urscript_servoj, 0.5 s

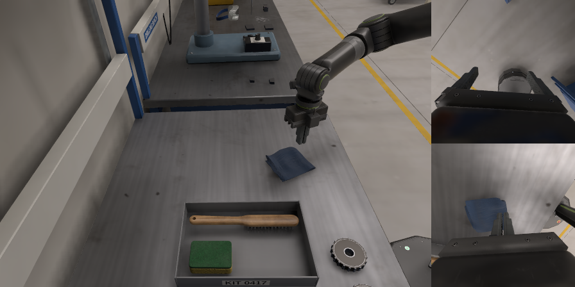R joints -6 63 89 63 -84 112, 365 -578 969, 0 0 -100, -91 41 0, 3. L joints 44 9 54 10 -97 5, 641 234 950, 0 0 -100, 0 -100 0, 110. Torso joints 879. Camera 1010 -242 1547, -50 -57 -65, -72 69 -5
servoj([-0.1013, 1.0954, 1.5575, 1.0917, -1.4638, 1.9600]) # right
rq_move(248) # right
servoj([0.7665, 0.1491, 0.9370, 0.1778, -1.6850, 0.0926]) # left
rq_move(0) # left
set_torso([0.879])

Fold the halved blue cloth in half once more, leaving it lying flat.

servoj([-0.1100, 1.1452, 1.7629, 1.1305, -1.5443, 2.1437]) # right
rq_move(156) # right
